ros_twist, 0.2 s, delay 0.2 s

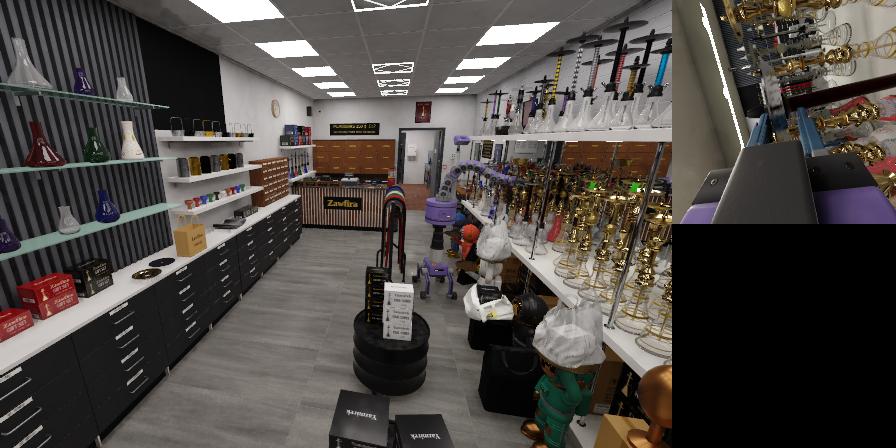R 446 666 574, 53 84 -14, -7 -12 -99, 38. Base. Camera 3417 -1171 1003, -96 -2 -27, -2 100 -1

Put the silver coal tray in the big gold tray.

twist: {linear: {x: 0.000, y: 0.000, z: 0.000}, angular: {x: 0.02, y: 0.00, z: 0.00}}
gripper: {position: 0.002}
cmd_vel: {linear: {x: 0.000, y: 0.000}, angular: {z: 0.00}}
